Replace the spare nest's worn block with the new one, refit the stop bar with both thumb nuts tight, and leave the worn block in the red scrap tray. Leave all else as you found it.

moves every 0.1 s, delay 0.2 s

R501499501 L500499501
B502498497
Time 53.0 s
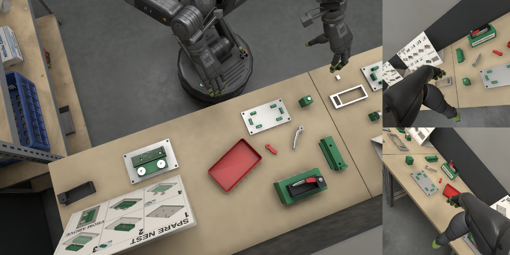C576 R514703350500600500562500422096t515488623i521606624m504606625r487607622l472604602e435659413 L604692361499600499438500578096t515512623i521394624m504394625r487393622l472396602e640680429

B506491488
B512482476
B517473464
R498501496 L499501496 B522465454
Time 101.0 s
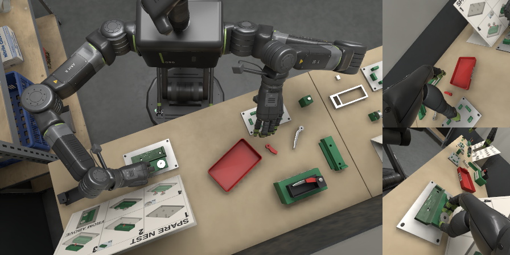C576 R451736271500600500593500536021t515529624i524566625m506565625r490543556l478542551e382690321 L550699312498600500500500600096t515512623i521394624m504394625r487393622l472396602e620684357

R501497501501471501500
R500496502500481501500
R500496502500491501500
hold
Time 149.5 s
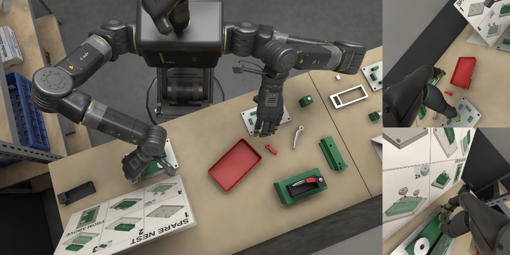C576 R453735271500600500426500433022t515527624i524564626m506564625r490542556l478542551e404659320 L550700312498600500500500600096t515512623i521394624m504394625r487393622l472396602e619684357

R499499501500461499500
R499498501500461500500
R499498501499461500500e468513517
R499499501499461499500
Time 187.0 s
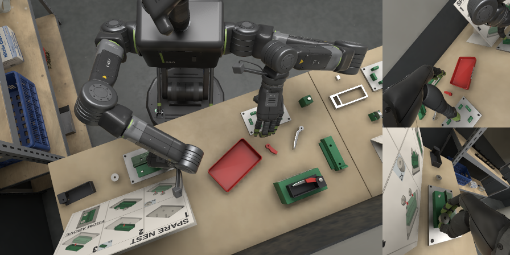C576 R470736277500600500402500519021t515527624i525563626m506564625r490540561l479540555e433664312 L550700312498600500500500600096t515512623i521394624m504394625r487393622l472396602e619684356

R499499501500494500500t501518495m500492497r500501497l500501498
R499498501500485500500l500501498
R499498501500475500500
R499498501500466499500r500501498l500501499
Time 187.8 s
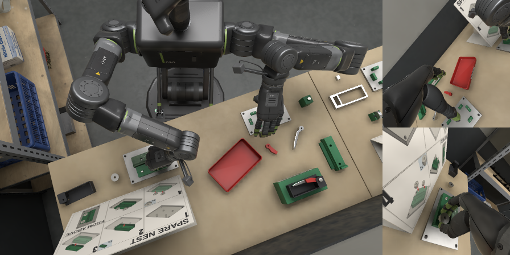C576 R470736277501600501404501473021t515527624i525563626m506564625r490541557l478541551e427661314 L550700312498600500500500600096t515512623i521394624m504394625r487393622l472396602e619684357

R499498502500460499500e469495509
R499498502500460500500
R499498502500460500500
R499498501500460500500e462505510
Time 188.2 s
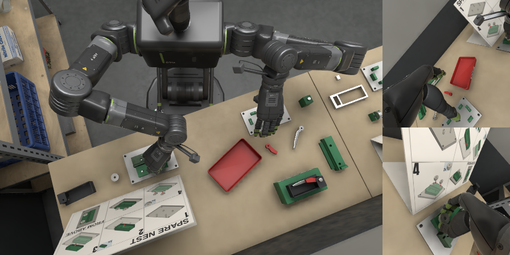C576 R471736278500600500434500425021t516527624i525562626m506564625r489543556l478542551e416658317 L550700312498600500500500600096t515512623i521394624m504394625r487393622l472396602e619684356

R499498501500460499500
R499498501500459499500
R499498501500459499500e463513513
R499498501500459499500t500517495i497489496
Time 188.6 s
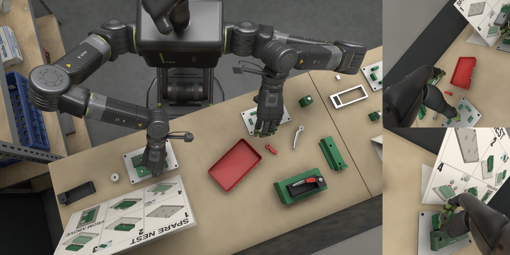C576 R470736279500600500485500401021t516527624i525563626m506564625r489543556l478542551e402659321 L550700312498600500500500600096t515512623i521394624m504394625r487393622l472396602e620684357

R499498501500460499500
R498498501500460499500
R498498501500461499500e482515506
R498498501501462499500
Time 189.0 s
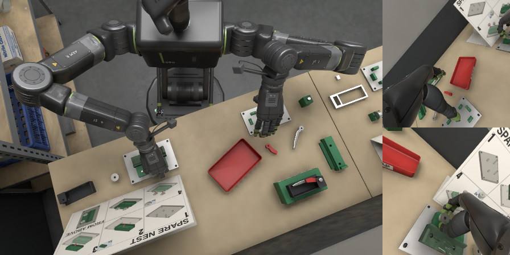C576 R470736279500600500542500409021t515527624i524563626m506564625r489543556l478542551e388665326 L550700312498600500500500600096t515512623i521394624m504394625r487393622l472396602e620684357

R499498501501462500500e487533495
R499499500501462499500
R498499500501460499500
R499498500500459499500
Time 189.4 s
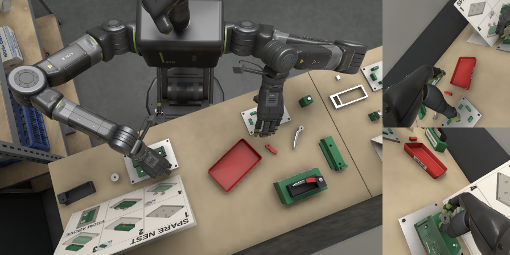C576 R469736279499600500583501444021t515527624i524563626m506564625r489543556l478542551e381674326 L550700312498600500500500600096t515512623i521394624m504394625r487393622l472396602e620684357

R499499501500459500500
R499499500500459500500e520518482
R499499500501459500500
R499499500501459500500
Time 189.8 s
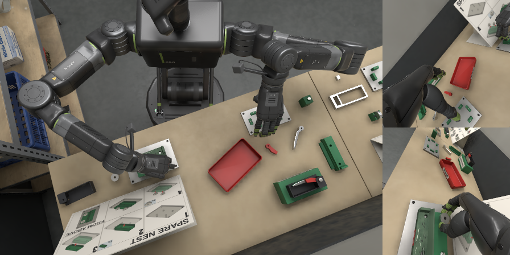C576 R469736279499600500600501497021t515527624i524563626m506564625r489543556l478542551e383687321 L550700312498600500500500600096t515512623i521394624m504394625r487393622l472396602e619684357

R499499500501459500500e532508480
R499499500500459500500
R499499500500459500500t499517495
R499499501500459501500e538496485
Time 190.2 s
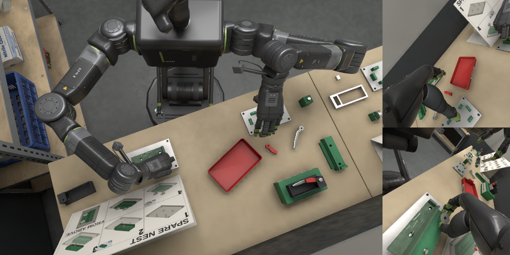C576 R469736278500600500586500551021t515527624i524563626m506564625r489543556l478542551e394692313 L550700312498600500500500600096t515512623i521394624m504394625r487393622l472396602e620684357

R499499501500464501500
R500498500500472501500
R500499500501483501500e519497495
R500499500500492501500
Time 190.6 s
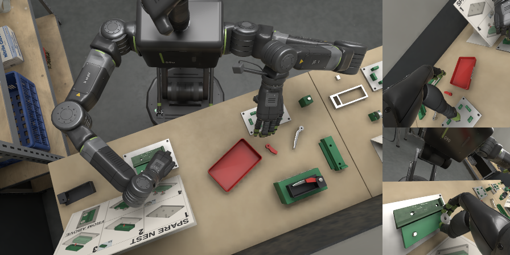C576 R469736278500600500546500589021t515528624i524563626m506564625r489543556l478542551e407692307 L550700312498600500500500600096t515512623i521394624m504394625r487393622l472396602e619684357

hold
hold
Rt499512497i499492498m500494498
Rt500503499i500498499m500498499
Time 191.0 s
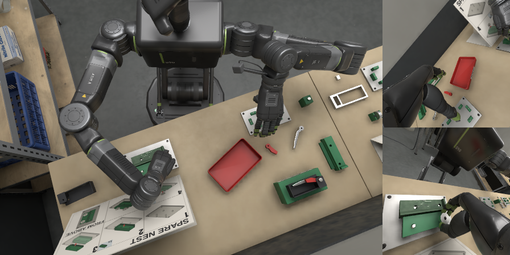C576 R469736277500600500532500595023t515527624i524564626m506565625r489543556l478542551e411691306 L550700312498600500500500600096t515512623i521394624m504394625r487393622l472396602e619684356

Rt500499500i500501500m500501500
Rt500499500i500501500m500501500
Rt500498500i499501500m500502500
R499499501t499498500i499502500m500502500
Rt500494500i499508500m500506500r500499502l500499501
Rt500493500i500512499m500508500r500498504l500499503
Rt500495500i500510499r501497505l500499504
R499499502i501509500r500499506l501498506
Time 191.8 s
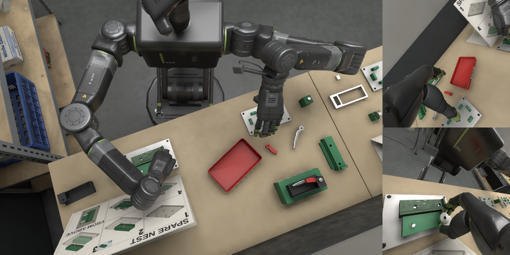C576 R469736277500600500532500595030t515523624i523567626m506569625r490543556l478542551e411691306 L550700312498600500500500600096t515512623i521394624m504394625r487393622l472396602e619684357

Ri501508501
Ri501508501r500500504l500500502
R499499502501502500500i502509501l500500502
R499498502501508500500r500500502
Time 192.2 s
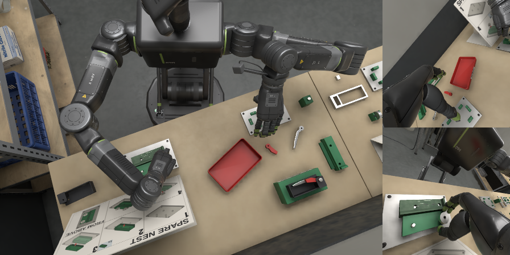C576 R469736277500600500532500595040t515519624i523572624m506575625r490541563l478540557e411691306 L550700312498600500500500600096t515512623i521394624m504394625r487393622l472396602e619684357

R499498502500518500500i501506501r500500501
R499497501499532500500i500499500
R499498501499544500500i499495500e461496515
R499498501500550499500
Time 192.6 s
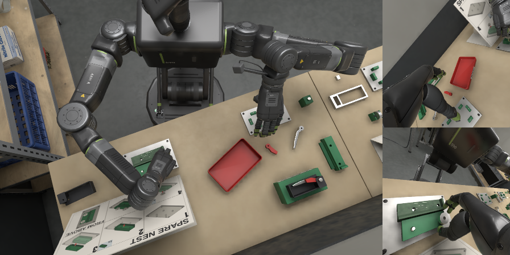C576 R469735277499600500543500590045t515518624i525581625m506575625r490540566l478540559e409691307 L550700312498600500500500600096t515512623i521394624m504394625r487393622l472396602e619684356

R499498501500552499500i499496500e457491523
R499499501500551499500i500498500
R499498501500551500500
R500499501500550499500e474478524
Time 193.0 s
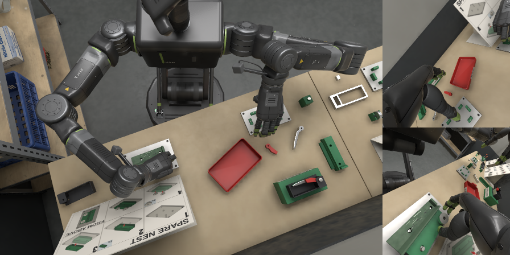C576 R469735278499600500589501545042t515518624i524576625m506575625r490540566l478540559e392689314 L550700312498600500500500600096t515512623i521394624m504394625r487393622l472396602e619684357

R500499501499548499500
R500498502499543499500e494461519
R500499502500540500500
R500498501500537500500
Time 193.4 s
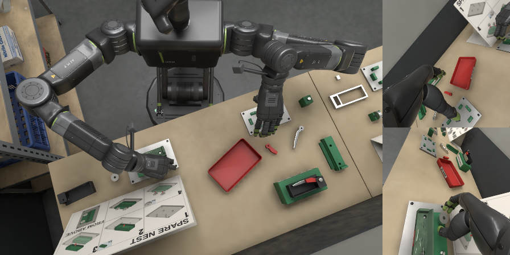C576 R469735278499600501597501478042t515518624i524575625m506575625r490540566l478540559e382680323 L550699312498600500500500600096t515512623i521394624m504394625r487393622l472396602e620684357

R500499501500536500500
R499499502500537500500e511485500
R499499502500540500500e509502492
R499499500500545500500
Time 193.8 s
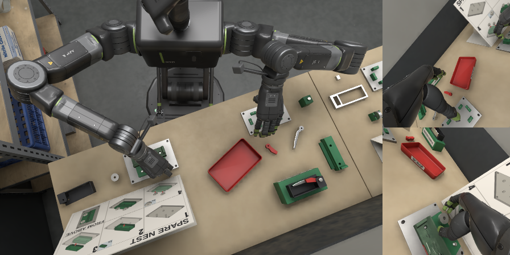C576 R469735279500600501573501431042t515518624i524575625m506575625r490540566l478540559e385665328 L550700312498600500500500600096t515512623i521394624m504394625r487393622l472396602e620684357

R500499500499549500500
R501498500499551500500
R501498501500551500500
R500499500500552501500e550487484
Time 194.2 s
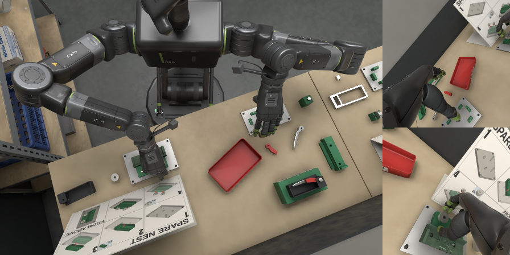C576 R470735279500600501520501402042t515518624i524575625m506575625r490540566l478540559e392663324 L550700312498600500500500600096t515512623i521394624m504394625r487393622l472396602e619684357

R499499501500552501500
R499499501500552501500e548495488
R499499502501551500500
R499499501501551501500
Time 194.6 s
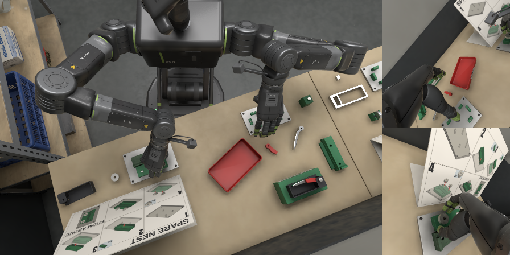C576 R471735278501600500451500413042t515518624i524575625m506575625r490540566l478540559e410659318 L550700312498600500500500600096t515512623i521394624m504394625r487393622l472396602e619684357

R499499501501552501500e538505492
R500500501501551500500
R500500501500545500500e525508494
R499503502500534500500
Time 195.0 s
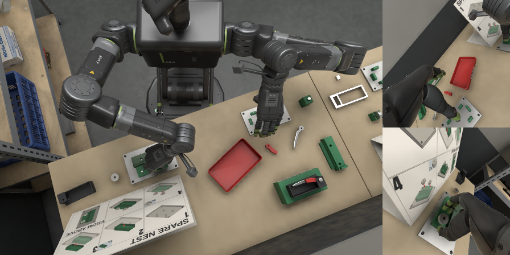C576 R470735278500600500406500467042t515518624i524575625m506575625r490540566l478540559e426660314 L550700312498600500500500600096t515512623i521394624m504394625r487393622l472396602e619684356

R499503502500520500500
R499502501500509500500
R499500501m500501500
hold
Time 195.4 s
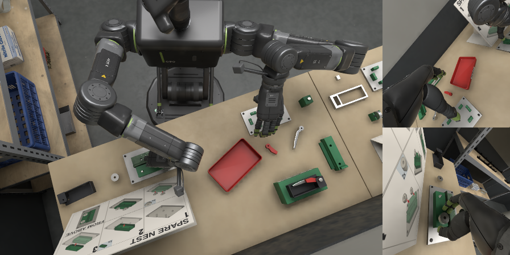C576 R470736277500600500401500516041t515518624i524575625m506574625r490540566l478540559e432664312 L550700312498600500500500600096t515512623i521394624m504394625r487393622l472396602e620684357

hold
Rt500502500i500497500m500499501
Rt500505500i500495500m500496501
Ri500495500
Rt500504500i500495500m500495500
